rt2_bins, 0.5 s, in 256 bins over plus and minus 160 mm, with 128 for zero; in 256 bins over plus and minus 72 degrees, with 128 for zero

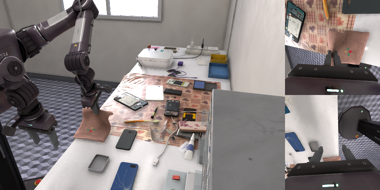R 352 -102 161, 0 17 -98, -100 0 0, 64. L 375 221 88, -1 29 -96, 0 -96 -29, 7. Camera 831 -590 670, -24 84 -49, 96 27 -1

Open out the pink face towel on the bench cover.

0 128 128 128 128 128 128 106 128 185 96 134 128 128 246
